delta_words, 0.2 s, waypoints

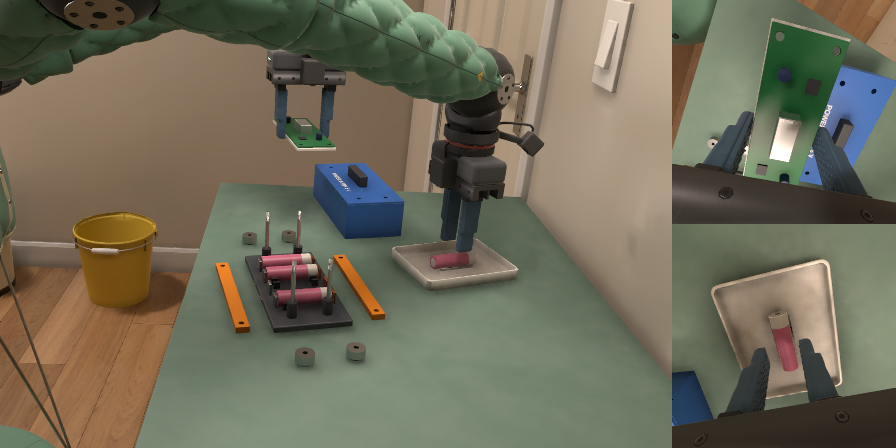R 188 369 891, 0 100 0, 38 0 -92, 30. L -32 283 1076, 0 100 0, 96 1 29, 57. Camera 416, 3 38 93, 100 -7 0

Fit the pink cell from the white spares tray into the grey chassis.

R down 6 near 1 tipaway 0 L right 0 close 3
